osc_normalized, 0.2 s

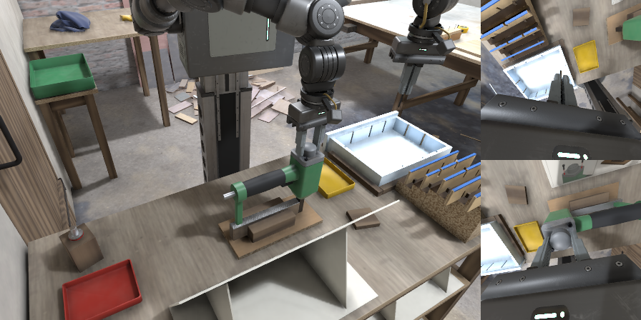R 537 31 229, 0 0 -100, 17 -99 0, 37. L 500 305 327, 0 0 -100, -42 -91 0, 3. Base. Camera 1093 -322 687, -75 25 -61, 31 95 1

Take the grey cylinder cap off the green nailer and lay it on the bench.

[0.002, 0.001, 0.024, 0.000, 0.000, 0.000, 0.99, 0.000, 0.000, 0.000, 0.000, 0.000, 0.000, 1.00, 0.000, 0.000, 0.000]
